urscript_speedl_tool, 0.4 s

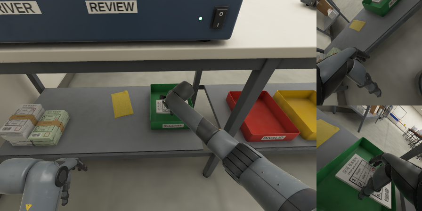R 71 612 612, -7 100 1, -4 -1 100, 96, tips 17 -7 124, 29 106 123, 6 106 124, -18 105 121. L -289 568 192, -1 97 -23, -4 -23 -97, 96, tips 17 13 122, 29 -106 123, 6 -107 125, -18 -107 121. Head -2 45. Camera 949, 0 71 71, 100 0 0

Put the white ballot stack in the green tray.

speedl(in_tool([-0.003, -0.002, 0.096, 0.00, 0.00, 0.00]), a=5) # right
rq_move(39) # right
set_thumb([0.000, 0.000, 0.000]) # right
set_index([0.000, 0.000, 0.000]) # right
set_middle([0.000, 0.000, 0.000]) # right
set_ring([0.000, 0.000, 0.000]) # right
speedl(in_tool([0.000, 0.000, 0.000, 0.00, 0.00, 0.00]), a=5) # left
rq_move(0) # left
set_thumb([0.000, 0.000, 0.000]) # left
set_index([0.000, 0.000, 0.000]) # left
set_middle([0.000, 0.000, 0.000]) # left
set_ring([0.000, 0.000, 0.000]) # left
set_head([0.00, 0.00])
